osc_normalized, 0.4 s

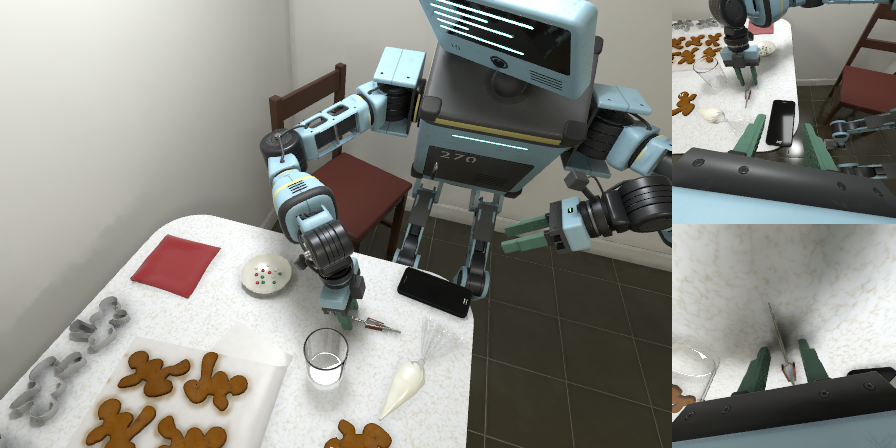R 594 -207 15, 1 26 -97, -100 -1 -1, 40. L 458 56 209, 0 -77 -64, -97 16 -20, 50. Camera 1030 -127 722, -68 -19 -70, -30 95 4

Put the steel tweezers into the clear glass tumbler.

[0.000, 0.000, 0.000, 0.000, 0.000, 0.000, 1.00, 0.000, 0.000, 0.000, 0.000, 0.000, 0.000, 0.08]
